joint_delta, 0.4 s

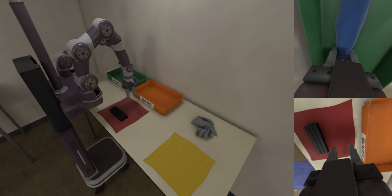R joints 2 4 46 111 0 18 -92, 337 -197 132, 0 0 -100, 100 0 0, 40. L joints -2 70 -4 76 -1 31 -87, 590 168 40, 11 0 -99, -99 0 -11, 39. Torso joints 806. Base. Camera -143 -910 760, 53 58 -62, 73 -69 -3

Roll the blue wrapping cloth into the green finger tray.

R500500500500500500499500 L500499503502503475498495 B500500500
